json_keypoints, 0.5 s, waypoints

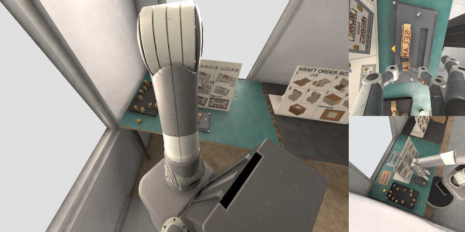R 328 -272 79, -22 7 -97, -60 78 19, 15, tips 0 -21 175, 30 95 176, 0 17 177, -30 94 176. Base. Head -42 54. Camera -7 107 678, 43 -40 -81, -68 -74 0
{"arm": {"points": [354.4, -280.3, 196.1, 338.8, -285.9, 76.0, 317.7, -258.6, 82.6], "thumb": [0.0, -21.0, 175.4], "index": [30.3, 94.8, 175.8], "middle": [0.0, 17.4, 177.5], "ring": [-30.3, 94.0, 175.9]}, "base": [0.0, 0.0, 0.000], "head": [-0.741, 0.944]}

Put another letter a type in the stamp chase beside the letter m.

{"arm": {"points": [352.5, -283.4, 176.6, 332.7, -283.6, 57.8, 320.6, -267.4, 61.5], "thumb": [0.0, -13.1, 172.1], "index": [30.3, 94.9, 175.7], "middle": [0.0, 3.9, 172.1], "ring": [-30.3, 94.1, 175.9]}, "base": [0.1, 0.0, 0.000]}
